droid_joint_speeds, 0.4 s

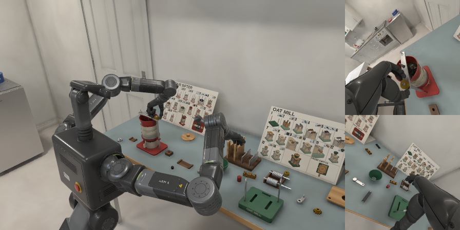R joints 118 78 -90 110 -97 78 -147, 459 -380 272, 0 0 -100, 100 0 0, 96, tips 13 -27 114, 21 122 114, 4 122 115, -13 123 111, -29 119 91. L joints 124 6 -128 62 114 -112 146, 529 155 243, -3 1 -100, 29 -96 -2, 33, tips 15 -23 125, 23 -70 125, 6 -71 125, -10 -40 66, -21 -39 59. Torso joints 267. Base. Camera -407 -965 991, 61 64 -46, 70 -71 -6

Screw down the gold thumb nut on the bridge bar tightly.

[0.00, 0.00, 0.00, 0.00, 0.00, 0.00, 0.00, 0.00, 0.000, 0.000, 0.000, 0.000, 0.000, 0.000, 0.000, 0.000, 0.000, 0.000, 0.000, 0.000, 0.000, 0.000, 0.000, 0.00, -0.01, 0.00, -0.02, 0.00, -0.01, -0.01, 0.66, 0.000, 0.000, 0.000, 0.000, 0.000, 0.000, 0.000, 0.000, 0.000, 0.000, 0.000, 0.000, 0.000, 0.000, 0.000, 0.000, 0.000, 0.000, 0.000]
